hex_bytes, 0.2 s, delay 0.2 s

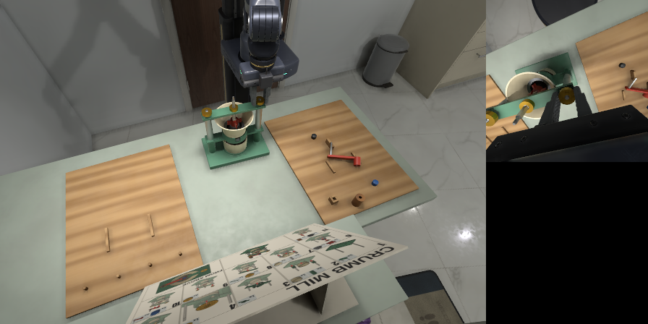R 51 539 605, 0 100 0, 96 0 28, 27. Base. Camera 1582, 0 82 58, 100 0 0

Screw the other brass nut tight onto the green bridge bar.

80080080080080480F9D7800800800
